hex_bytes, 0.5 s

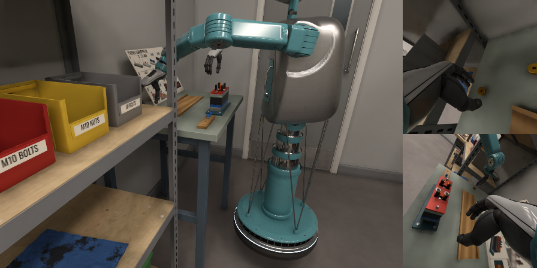R 71 194 1384, 0 100 -1, -67 -1 -74, 52, tips 15 13 125, 24 80 125, 7 80 125. L -213 283 1050, 1 100 1, 82 -1 58, 44, tips 15 -17 124, 24 -76 125, 6 -76 125. Base. Camera 1210, 1 37 93, 100 -3 0

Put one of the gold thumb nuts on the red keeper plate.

80080080080080080073E8008008008008008008008008007E971597B8008008008BD800800800800800800800800800800800800
